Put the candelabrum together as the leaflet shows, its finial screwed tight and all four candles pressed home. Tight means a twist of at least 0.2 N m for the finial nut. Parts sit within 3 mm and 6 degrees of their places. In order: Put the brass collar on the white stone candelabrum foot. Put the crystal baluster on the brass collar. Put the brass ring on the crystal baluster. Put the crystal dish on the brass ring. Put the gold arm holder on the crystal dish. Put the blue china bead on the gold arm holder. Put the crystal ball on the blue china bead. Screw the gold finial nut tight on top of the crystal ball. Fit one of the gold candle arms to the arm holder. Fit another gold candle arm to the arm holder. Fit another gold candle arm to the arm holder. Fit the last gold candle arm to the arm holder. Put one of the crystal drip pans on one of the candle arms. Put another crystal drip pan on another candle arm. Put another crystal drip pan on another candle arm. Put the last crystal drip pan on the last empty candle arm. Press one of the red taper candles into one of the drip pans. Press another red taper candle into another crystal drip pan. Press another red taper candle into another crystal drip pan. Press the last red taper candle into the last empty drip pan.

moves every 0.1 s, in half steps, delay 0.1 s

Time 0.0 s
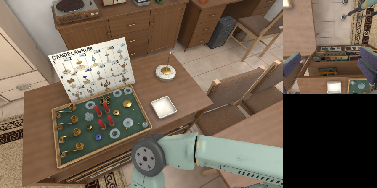C557 R587622248500600500407500463120e510604267

hold
R500500500500472500500
R500500500500426500500e493490494
R500500500500394500500e497496497
R500500500500386500500e500502500
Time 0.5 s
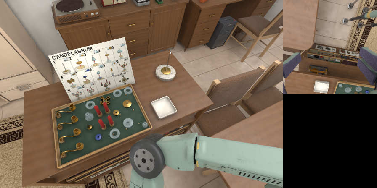C557 R587622248500600500432500427120e509602266

R500500500500384500500e500502500
R500500500500384500500e500502502
R500500500500382500500e500500502
R500500500500386500500e500500500
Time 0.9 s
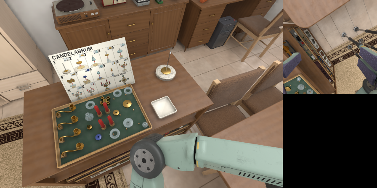C557 R587622248500600500509500400120e509602266

R500500500500414500500e500502500
R500500500500456500500
hold
hold
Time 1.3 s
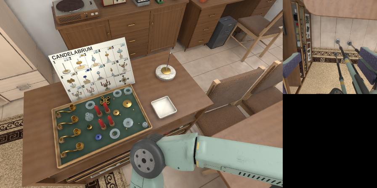C557 R587622248500600500546500411120e509602266

R500498500
R500488500e500490502
R500472500e500472502
R500460500e500458502
R500460500e500458500
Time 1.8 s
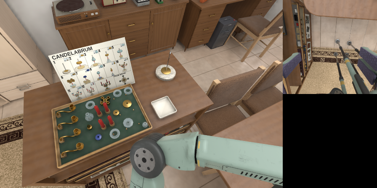C557 R587618248500600500546500411120e509597266

R500470500e500468500
R500486500
hold
hold
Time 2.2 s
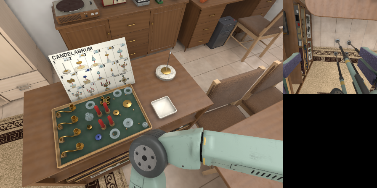C557 R587613248500600500546500411120e509593266

hold
R500498500
B501498500
B505494499
